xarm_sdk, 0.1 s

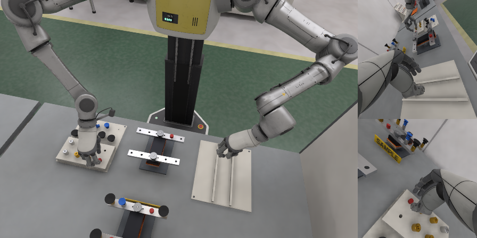R 646 -222 67, 0 0 -100, 98 18 0, 28, tips 15 28 134, 26 72 136, 7 73 135, -11 44 71. L 540 295 134, 0 0 -100, -37 93 0, 40, tips 14 -23 134, 26 -79 135, 7 -79 135, -11 -43 71. Base. Camera 968 138 860, -59 -8 -80, -20 98 5
right.set_servo_cartesian([646.1, -221.9, 67.2, -180.0, 0.2, 100.2])
right.set_gripper_position(231)
right.move_thumb(14.9, 28.4, 134.2)
right.move_index(26.0, 72.4, 135.7)
right.move_middle(6.7, 73.1, 135.4)
right.move_ring(-10.7, 43.6, 71.0)
left.set_servo_cartesian([540.2, 295.1, 134.0, -179.9, 0.1, -158.0])
left.set_gripper_position(324)
left.move_thumb(14.0, -23.0, 134.0)
left.move_index(26.0, -78.7, 135.4)
left.move_middle(7.1, -78.8, 135.1)
left.move_ring(-11.0, -43.2, 71.3)
base.move(0.0, 0.0, 0.0)

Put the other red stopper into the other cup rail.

right.set_servo_cartesian([645.3, -222.0, 59.4, -180.0, 0.1, 100.2])
right.set_gripper_position(234)
right.move_thumb(15.2, 28.5, 134.2)
right.move_middle(6.7, 73.8, 135.4)
right.move_ring(-11.2, 43.4, 70.4)
left.set_servo_cartesian([540.0, 294.9, 134.1, -179.9, 0.1, -158.0])
left.move_thumb(14.2, -23.0, 134.0)
left.move_index(26.0, -78.8, 135.4)
left.move_ring(-11.0, -43.2, 71.4)
